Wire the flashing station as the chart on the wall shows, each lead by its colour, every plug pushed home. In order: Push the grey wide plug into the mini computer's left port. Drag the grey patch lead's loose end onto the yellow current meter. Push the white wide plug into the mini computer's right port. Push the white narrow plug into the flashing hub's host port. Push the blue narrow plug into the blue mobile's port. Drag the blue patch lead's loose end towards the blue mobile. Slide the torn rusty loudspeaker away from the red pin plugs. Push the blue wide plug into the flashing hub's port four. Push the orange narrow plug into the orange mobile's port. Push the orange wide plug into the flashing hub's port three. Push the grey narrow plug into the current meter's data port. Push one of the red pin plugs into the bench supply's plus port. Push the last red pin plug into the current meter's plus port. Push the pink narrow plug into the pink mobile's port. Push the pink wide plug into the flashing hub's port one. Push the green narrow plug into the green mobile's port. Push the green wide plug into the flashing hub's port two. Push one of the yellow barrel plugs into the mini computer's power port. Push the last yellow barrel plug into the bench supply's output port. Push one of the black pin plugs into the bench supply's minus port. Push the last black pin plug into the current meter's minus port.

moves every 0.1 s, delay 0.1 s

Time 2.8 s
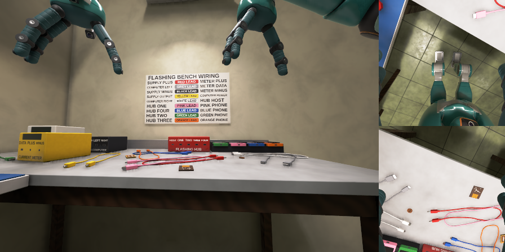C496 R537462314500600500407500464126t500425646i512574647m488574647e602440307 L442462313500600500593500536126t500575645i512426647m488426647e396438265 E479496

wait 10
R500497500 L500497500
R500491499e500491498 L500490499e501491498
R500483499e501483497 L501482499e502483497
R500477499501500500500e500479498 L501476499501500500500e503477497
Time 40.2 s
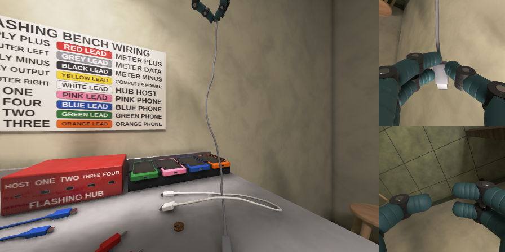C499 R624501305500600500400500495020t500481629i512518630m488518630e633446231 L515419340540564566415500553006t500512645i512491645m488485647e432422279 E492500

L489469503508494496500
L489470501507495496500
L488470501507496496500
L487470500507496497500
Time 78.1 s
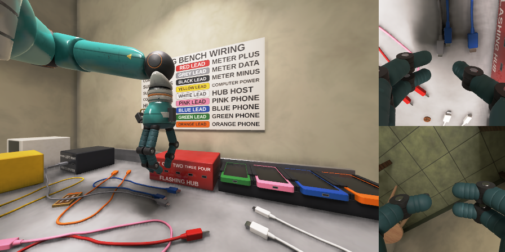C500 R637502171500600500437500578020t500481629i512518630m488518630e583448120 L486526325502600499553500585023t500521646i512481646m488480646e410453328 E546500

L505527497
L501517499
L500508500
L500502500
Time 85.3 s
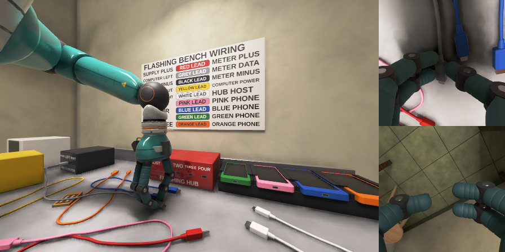C500 R637502171500600500437500578020t500481629i512518630m488518630e583448120 L483543323503600498559500581011t500513643i512486646m488484647e412455330 E546500

Lt500503501
Lt500499500
hold
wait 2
L501500500501500501500
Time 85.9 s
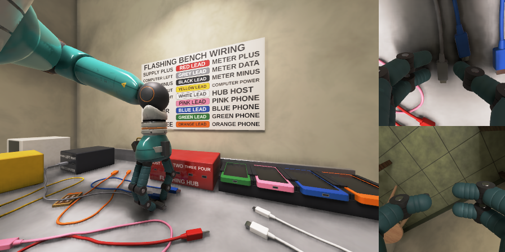C500 R637502171500600500437500578020t500481629i512518630m488518630e583448120 L483543323503600498559500581024t500522645i512481646m488480647e412456330 E546500

L502500500502500502500
hold
L501500500
hold
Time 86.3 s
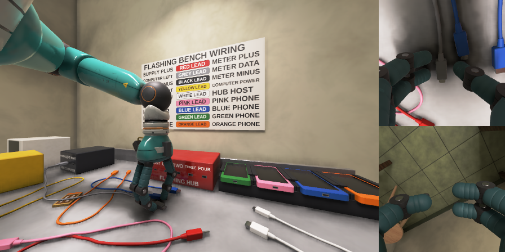C500 R637502171500600500437500578020t500481629i512518630m488518630e583448120 L483543323501600499559500581024t500522645i512481646m488480647e414456331 E546500

hold
L500502499
hold
hold
L500501500
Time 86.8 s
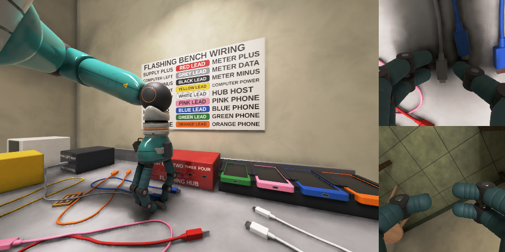C500 R637502171500600500437500578020t500481629i512518630m488518630e583448120 L483544323501600499558500581024t500522645i512481646m488480647e414456332 E546500

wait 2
Lt500497500i500503500m500504500
Lt500496500i500504500m500505500
Lt500496500
Lt500496500i500504500m500505500
Lt500496500i500504500m500505500
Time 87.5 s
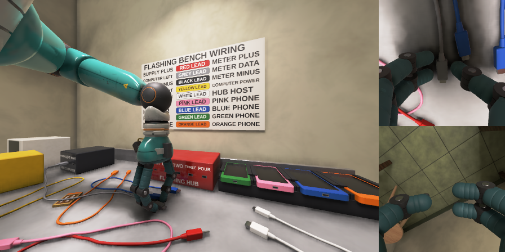C500 R637502171500600500437500578020t500481629i512518630m488518630e583448120 L483544323501600499558500581017t500518645i512484646m488484647e414457332 E546500

Lt500496500i500504500m500505500
Lt500496500i500504500m500505500
Lt500498500i500504500m500505500
Lt500501500i500505500m500500499
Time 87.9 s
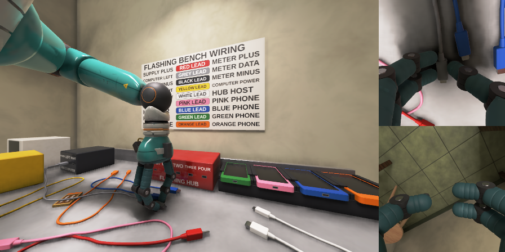C500 R637502171500600500437500578020t500481629i512518630m488518630e583448120 L483544323501600499559500581009t500514645i512487647m488488647e414457332 E546500

Lt500497499i500501499m500502499
Lt500495498i500502499m500503498
Li500501499
Lt500496499m500503499
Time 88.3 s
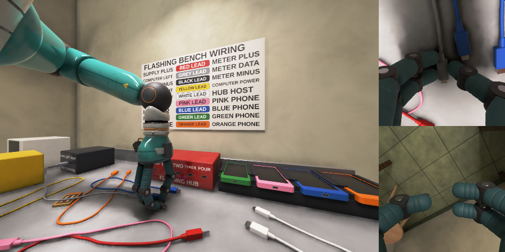C500 R637502171500600500437500578020t500481629i512518630m488518630e583448120 L483544323501600500559500581009t500514645i512488646m488489646e414457332 E546500

Lt500497499
hold
hold
hold
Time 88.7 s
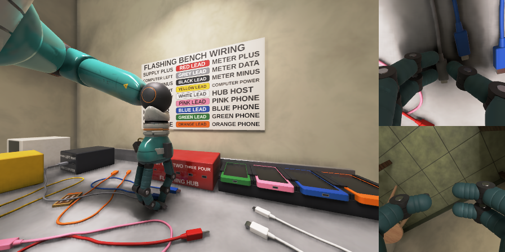C500 R637502171500600500437500578020t500481629i512518630m488518630e583448120 L483544323501600500559500581008t500514645i512488646m488489646e414457332 E546500

hold
L500498501
L500495501
L500493501
L500492501
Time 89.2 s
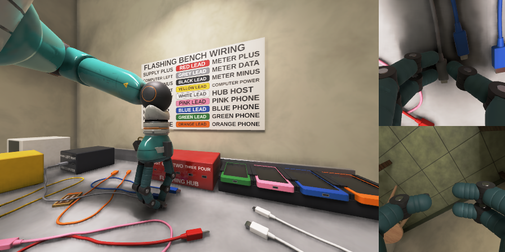C500 R637502171500600500437500578020t500481629i512518630m488518630e583448120 L483543323501600499559500581008t500514645i512488646m488489646e414456331 E546500

L501491502
L501491503
L500494502
hold
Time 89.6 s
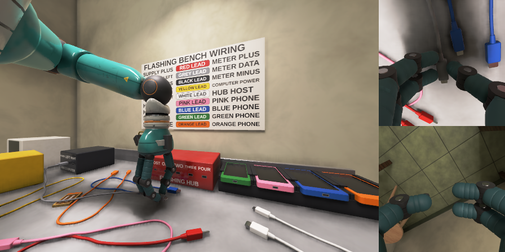C500 R637502171500600500437500578020t500481629i512518630m488518630e583448120 L483539324501600500559500581008t500514645i512488646m488489646e413455330 E546500

hold
hold
L500494502
L500487504
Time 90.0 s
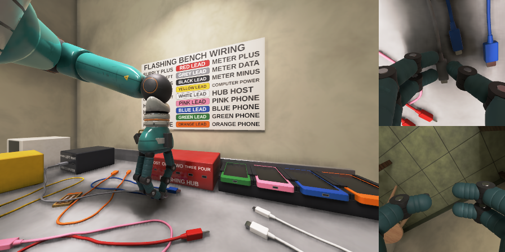C500 R637502171500600500437500578020t500481629i512518630m488518630e583448120 L483539324501600499559500581008t500514645i512488646m488489646e412455330 E546500

L499476506
L498467507
L498461508
L498458509
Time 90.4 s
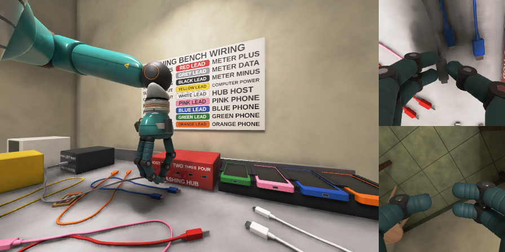C500 R637502171500600500437500578020t500481629i512518630m488518630e583448120 L483526327501600500558500581008t500514645i512488646m488489646e409452326 E546500

L495458511500498500500i500502499
L492461512500495500500t500496499
L489461513500493501500
L488460513500491501500m500503499
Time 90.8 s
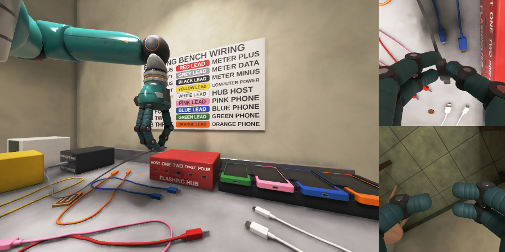C500 R637502171500600500437500578020t500481629i512518630m488518630e583448120 L481510331502600500556499583005t500512645i512489646m488490646e406450323 E546500

L488461512500490501500i500502500
L488462510500491501500t500498501i500503501m500503501
L487462509500491500500e499502500
L487461509500490500500t500497501i500503501m500502501
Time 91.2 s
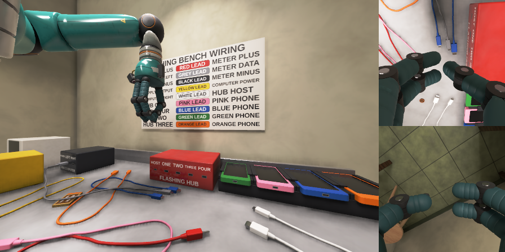C500 R637502171500600500437500578020t500481629i512518630m488518630e583448120 L475493336501600500544500590001t500510644i512491646m488493645e404449320 E546500

L488462510500491501500t500496500i500504500m500503500
L489466510500492502500t500497499i500502499m500502499
L492474507500494501500t500496499i500504499m500504499
L495485504500496500500t500497499i500503499
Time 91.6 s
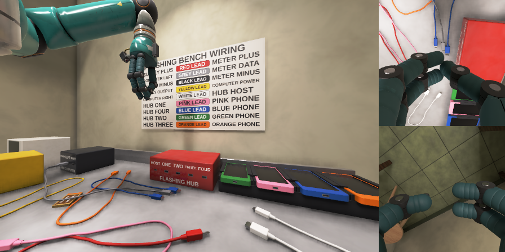C500 R637503171500600500437500578020t500481629i512518630m488518630e583448120 L469475341500600500530500595000t500506645i512495646m488495646e405449322 E546500

L498493501t500497499
L500498500m500503499
Lm500503499
hold
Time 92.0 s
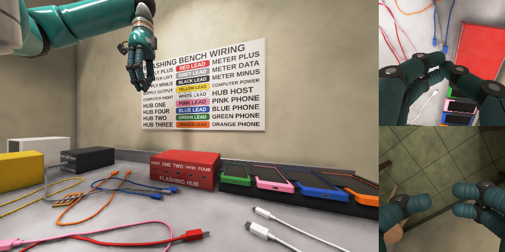C500 R637502171500600500437500578020t500481629i512518630m488518630e583448120 L469472341500600500528500596000t500505645i512496646m488496646e405449322 E546500

B500501501
B497504507
Lt500497499i500503499 B492510519
B485517533
Lm500503499 B480524544
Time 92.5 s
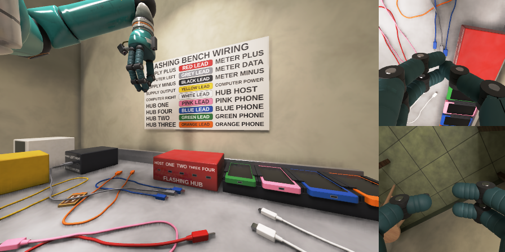C500 R637503173499600500436500577020t500481629i512518630m488518630e582448121 L466472341500600500527500596000t500505645i512496646m488496646e403449322 E546500

Li500502499 B477528552
B474531558
B473531560
B475530558
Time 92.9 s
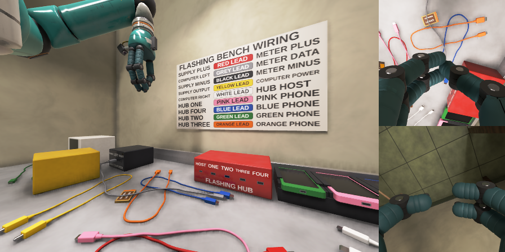C500 R636503178500600500435500576020t500481629i512518630m488518630e583448125 L463473344500600500525500597000t500505645i512496646m488497646e400450323 E546500

B478527552
B481522543
B486516531
B492509518
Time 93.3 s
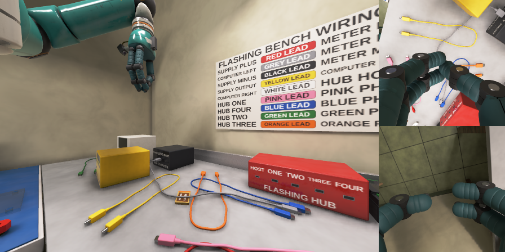C500 R636503171500600500436500577020t500481629i512518630m488518630e583448119 L466473340501600500527500596000t500505645i512496646m488497646e404450320 E546500

hold
hold
hold
hold
